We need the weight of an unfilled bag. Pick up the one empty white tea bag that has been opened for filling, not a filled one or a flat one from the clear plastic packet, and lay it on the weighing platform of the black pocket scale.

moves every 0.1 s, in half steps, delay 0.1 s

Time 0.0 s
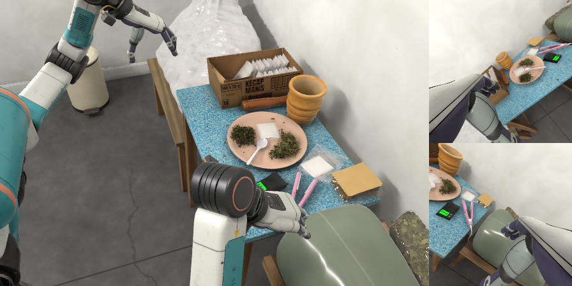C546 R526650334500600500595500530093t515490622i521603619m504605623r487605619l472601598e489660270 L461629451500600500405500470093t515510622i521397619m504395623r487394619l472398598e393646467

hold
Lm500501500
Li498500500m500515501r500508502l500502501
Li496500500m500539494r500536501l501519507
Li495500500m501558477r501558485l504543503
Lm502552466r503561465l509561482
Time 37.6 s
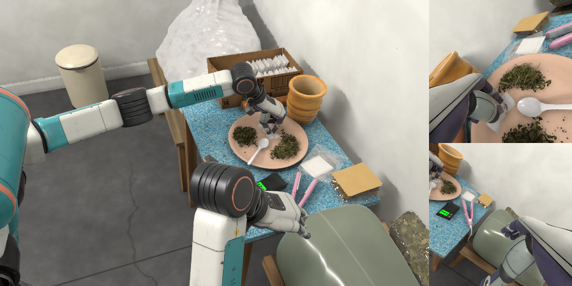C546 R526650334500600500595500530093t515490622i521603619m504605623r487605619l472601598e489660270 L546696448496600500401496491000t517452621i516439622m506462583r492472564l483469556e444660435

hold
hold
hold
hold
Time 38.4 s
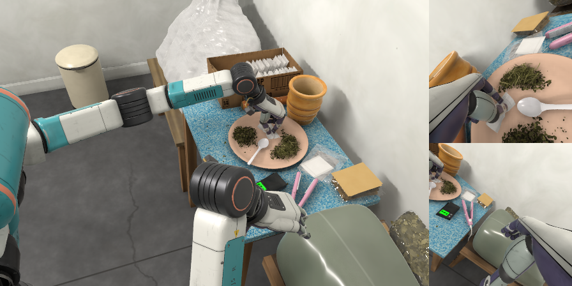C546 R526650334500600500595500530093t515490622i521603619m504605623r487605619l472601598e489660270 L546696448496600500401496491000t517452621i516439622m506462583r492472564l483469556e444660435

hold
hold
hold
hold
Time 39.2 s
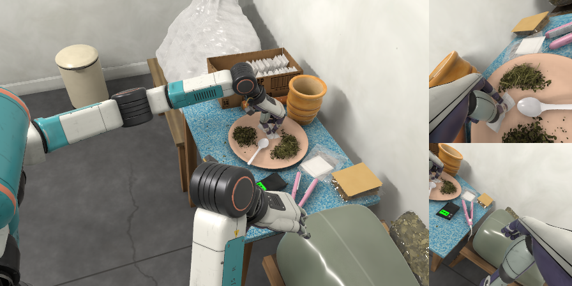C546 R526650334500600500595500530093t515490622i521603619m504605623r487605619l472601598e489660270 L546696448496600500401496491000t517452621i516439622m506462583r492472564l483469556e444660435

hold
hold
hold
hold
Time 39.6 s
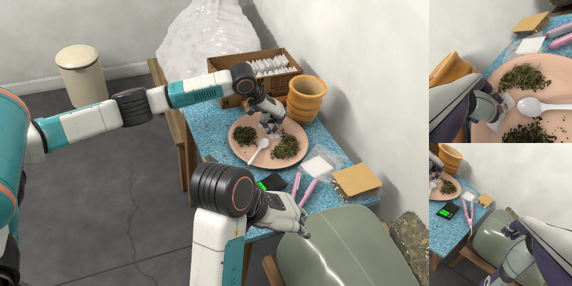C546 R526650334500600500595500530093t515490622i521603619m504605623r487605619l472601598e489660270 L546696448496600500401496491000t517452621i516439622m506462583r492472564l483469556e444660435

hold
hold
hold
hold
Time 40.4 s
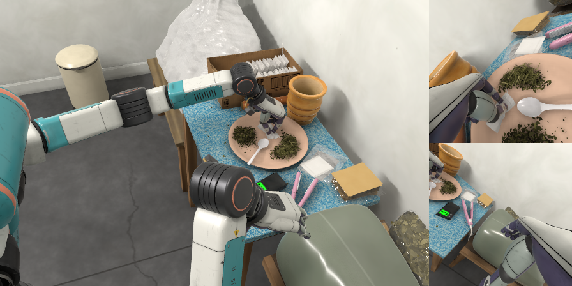C546 R526650334500600500595500530093t515490622i521603619m504605623r487605619l472601598e489660270 L546696448496600500401496491000t517452621i516439622m506462583r492472564l483469556e444660435

hold
hold
hold
hold
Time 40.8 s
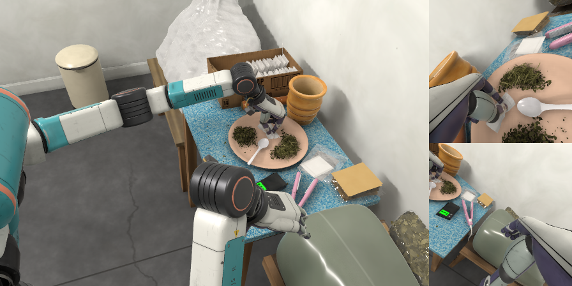C546 R526650334500600500595500530093t515490622i521603619m504605623r487605619l472601598e489660270 L546696448496600500401496491000t517452621i516439622m506462583r492472564l483469556e444660435

hold
hold
hold
hold
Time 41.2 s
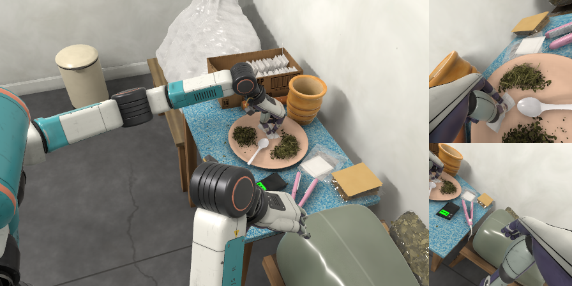C546 R526650334500600500595500530093t515490622i521603619m504605623r487605619l472601598e489660270 L546696448496600500401496491000t517452621i516439622m506462583r492472564l483469556e444660435

hold
hold
hold
hold
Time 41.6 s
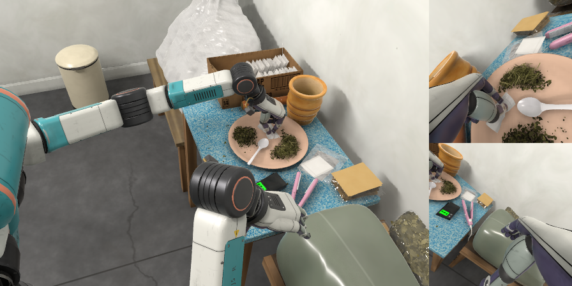C546 R526650334500600500595500530093t515490622i521603619m504605623r487605619l472601598e489660270 L546696448496600500401496491000t517452621i516439622m506462583r492472564l483469556e444660435

hold
hold
hold
hold
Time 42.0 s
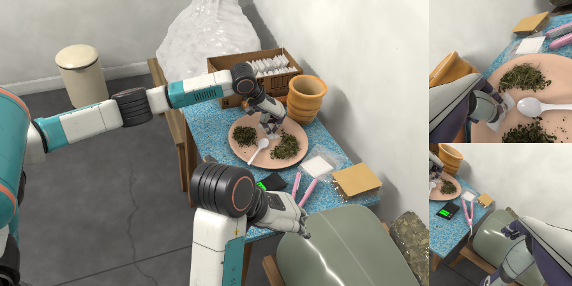C546 R526650334500600500595500530093t515490622i521603619m504605623r487605619l472601598e489660270 L546696448496600500401496491000t517452621i516439622m506462583r492472564l483469556e444660435

hold
hold
hold
hold
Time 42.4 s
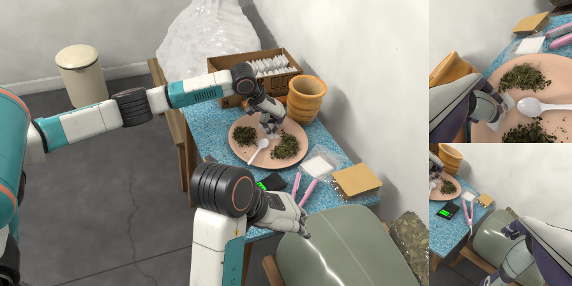C546 R526650334500600500595500530093t515490622i521603619m504605623r487605619l472601598e489660270 L546696448496600500401496491000t517452621i516439622m506462583r492472564l483469556e444660435

hold
hold
hold
hold
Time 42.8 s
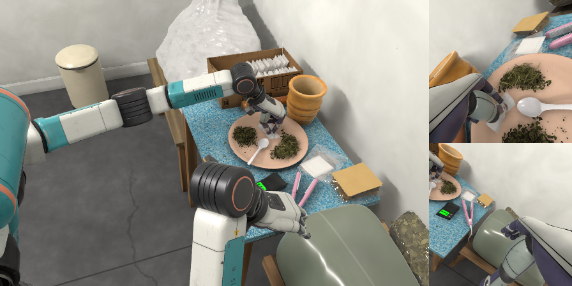C546 R526650334500600500595500530093t515490622i521603619m504605623r487605619l472601598e489660270 L546696448496600500401496491000t517452621i516439622m506462583r492472564l483469556e444660435

L498494500
L498480498
L498460490
L496448478
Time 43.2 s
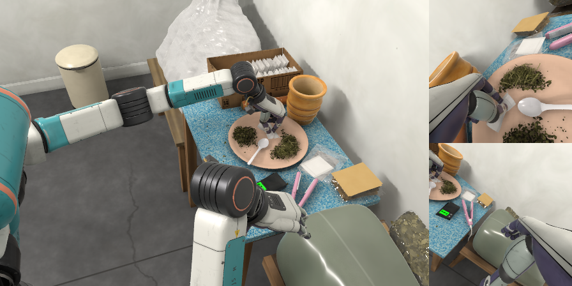C546 R526650335500600500595500530093t515490622i521603619m504605623r487605619l472601598e489660270 L546694448495600500401495491000t517452621i516438622m506462583r492472564l483469556e444659435

L495442462500496500500
L493440444500494500500
L491448428500492500500
L490458418500490500500
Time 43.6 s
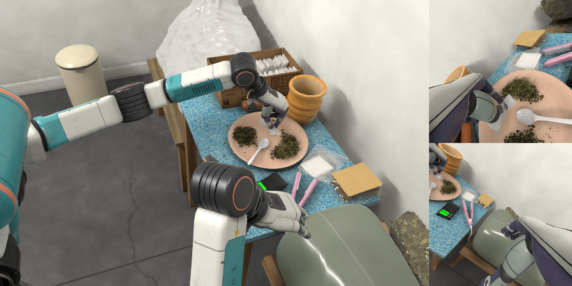C546 R526650334500600500595500530093t515490622i521603619m504605623r487605619l472601598e489660270 L545682440496600500401496488000t517452621i516438622m506462583r492472564l483469556e444656435

L490470414500490500500e504496494
L490480410500490500500e506496490
L488490408498490500500
L488500410500492498500
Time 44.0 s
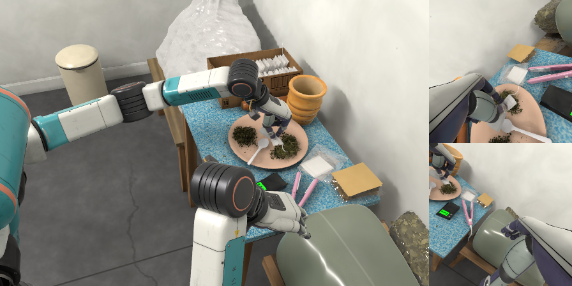C546 R526650334500600500595500530093t515490622i521603619m504605623r487605619l472601598e489660270 L543675421497600500402497480000t517452621i516438622m506462583r492472564l483469556e445655434

L490510418500492500500
L491516428500492500500
L493520444
L495524460498498500500
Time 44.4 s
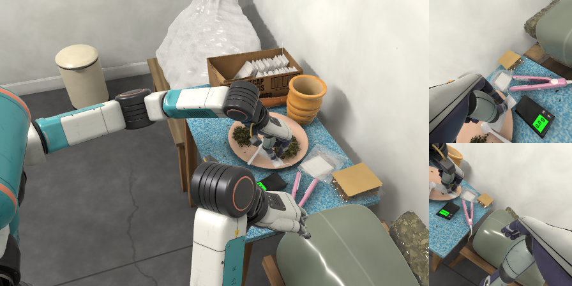C546 R526650334500600500595500530093t515490622i521603619m504605623r487605619l472601598e489660271 L540677402498600500404498474000t517452621i516438622m506462583r492472564l483469556e448658430

L496524476
L498522488500500500500m500502496
L498512496
hold
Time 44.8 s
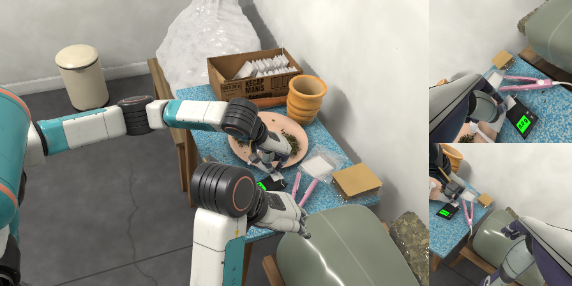C546 R526650334500600500595500530093t515490622i521603619m504605623r487605619l472601598e489660270 L540682396498600499404498473000t517452621i516438622m506462583r492472564l483469556e449662428

hold
Lm501502496
hold
hold
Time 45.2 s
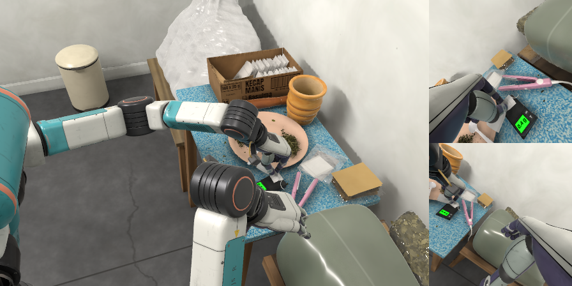C546 R526650334500600500595500530093t515490622i521603619m504605623r487605619l472601598e489660270 L540682396498600499404498473000t517452621i516438622m506463582r492472564l483469556e449662428

hold
hold
hold
hold
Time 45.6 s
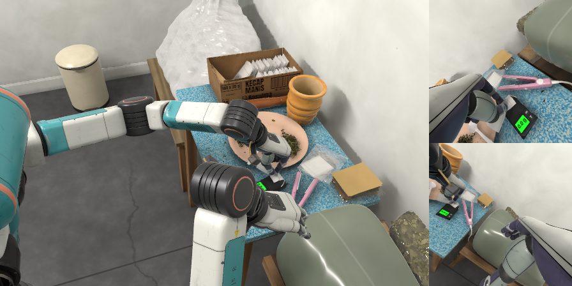C546 R526650334500600500595500530093t515490622i521603619m504605623r487605619l472601598e489660270 L540682396498600499404498473000t517452621i516438622m506463582r492472564l483469556e449662428

hold
hold
hold
hold
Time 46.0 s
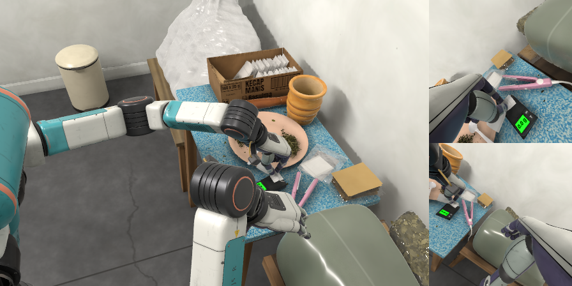C546 R526650334500600500595500530093t515490622i521603619m504605623r487605619l472601598e489660270 L540682396498600499404498473000t517452621i516438622m506463582r492472564l483469556e449662428

hold
hold
hold
hold
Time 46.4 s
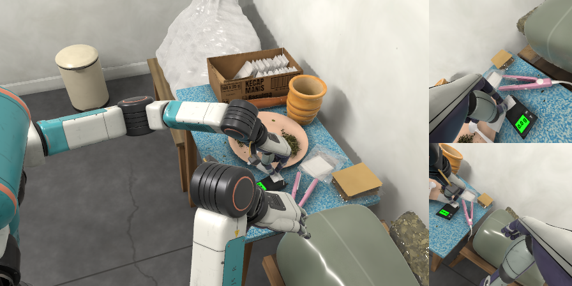C546 R526650334500600500595500530093t515490622i521603619m504605623r487605619l472601598e489660270 L540682396498600499404498473000t517452621i516438622m506463582r492472564l483469556e449662428

hold
hold
hold
hold
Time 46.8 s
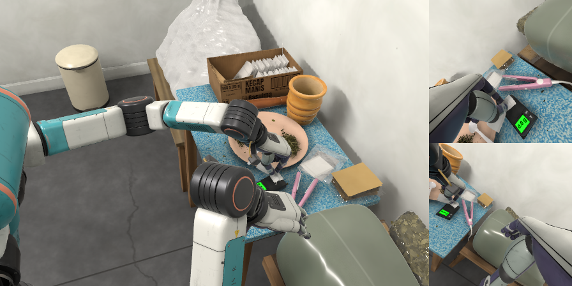C546 R526650334500600500595500530093t515490622i521603619m504605623r487605619l472601598e489660270 L540682396498600499404498473000t517452621i516438622m506463582r492472564l483469556e449662428

hold
hold
Lm500501496
hold
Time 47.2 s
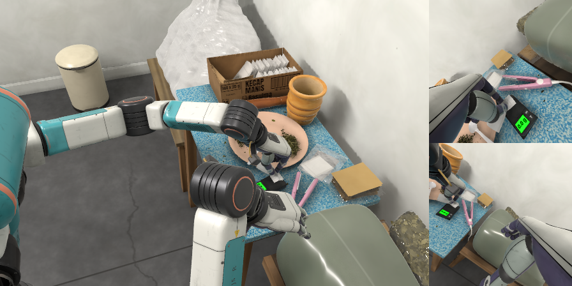C546 R526650334500600500595500530093t515490622i521603619m504605623r487605619l472601598e489660270 L540682396498600499404498473000t517452621i516438622m506463582r492472564l483469556e449662428

hold
Lm501501496
hold
Lm501501496
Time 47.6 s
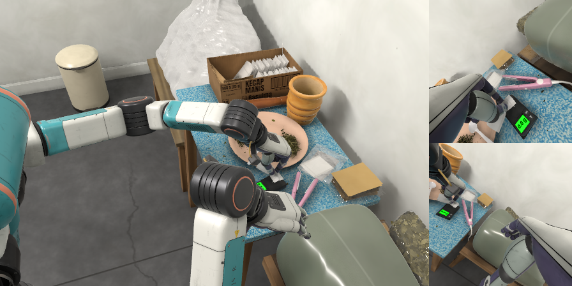C546 R526650334500600500595500530093t515490622i521603619m504605623r487605619l472601598e489660270 L540682396498600499404498473000t517452621i516438622m506463581r492472564l483469556e449662428

hold
Lm500501496
hold
Lm500501496
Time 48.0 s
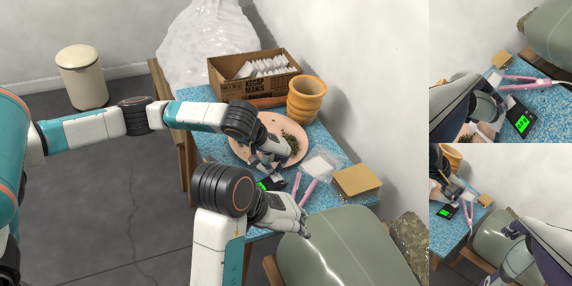C546 R526650334500600500595500530093t515490622i521603619m504605623r487605619l472601598e489660270 L540682396498600499404498473000t517452621i516438622m506463580r492472564l483469556e449662428

Lm500501496
hold
Lm501501496
hold
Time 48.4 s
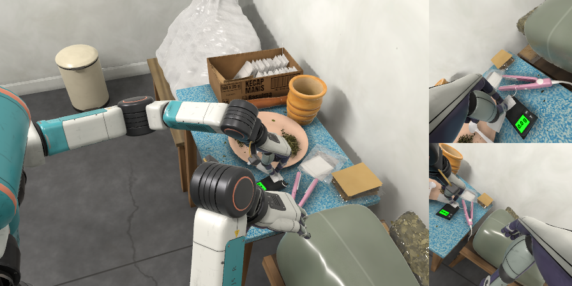C546 R526650334500600500595500530093t515490622i521603619m504605623r487605619l472601598e489660270 L540682396498600499404498473000t517452621i516438622m506463578r492472564l483469556e449662428

Lm501501497
hold
Lm500502498
hold
